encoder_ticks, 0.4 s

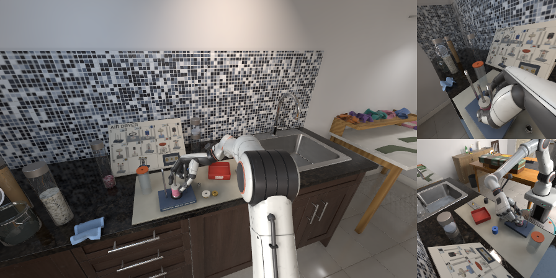R joints 10 29 88 34 88 -78, 638 140 82, -41 59 -70, 82 57 0, 27, tips 21 32 176, 21 101 178, 9 62 105, -14 57 94, -30 55 85. Torso joints 430. Camera 31 135 618, 86 -20 -46, -23 -97 0
2159,2380,3046,2433,3053,1157,27,21,32,176,21,101,178,9,62,105,-14,57,94,-30,55,85,430

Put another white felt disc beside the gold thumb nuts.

2159,2380,3046,2433,3053,1157,19,21,39,176,21,94,178,9,62,105,-14,58,93,-30,55,85,430
